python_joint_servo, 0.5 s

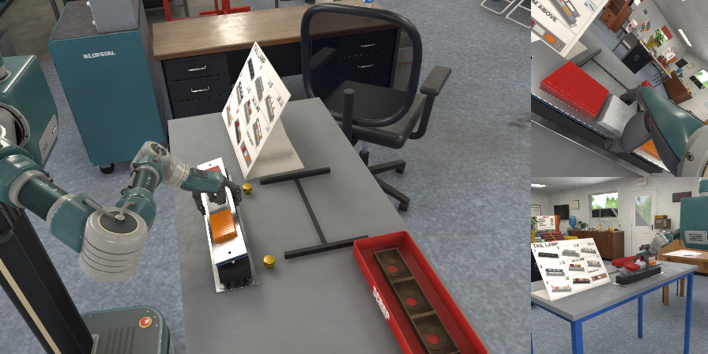R joints 73 40 -101 126 17 -83 90, 483 -39 79, 20 -5 -98, 97 11 20, 71, tips 14 4 124, 24 89 125, 6 90 125, -10 43 56, -22 41 51. Torso joints 733. Base. Camera 548 -892 828, 5 78 -62, 99 -11 -5
arm.servo_j([1.281, 0.691, -1.766, 2.207, 0.302, -1.444, 1.574])
arm.gripper.move(0.071)
arm.move_thumb(0.014, 0.004, 0.124)
arm.move_index(0.024, 0.089, 0.125)
arm.move_middle(0.006, 0.090, 0.125)
arm.move_ring(-0.010, 0.043, 0.056)
arm.move_little(-0.022, 0.041, 0.051)
torso.move(0.733)
base.move(0.000, 0.000, 0.000)

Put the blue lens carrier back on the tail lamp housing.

arm.servo_j([1.285, 0.685, -1.758, 2.185, 0.322, -1.433, 1.558])
arm.gripper.move(0.056)
arm.move_thumb(0.014, 0.023, 0.124)
arm.move_index(0.023, 0.080, 0.125)
arm.move_middle(0.007, 0.079, 0.124)
arm.move_ring(-0.011, 0.042, 0.056)
arm.move_little(-0.021, 0.041, 0.051)
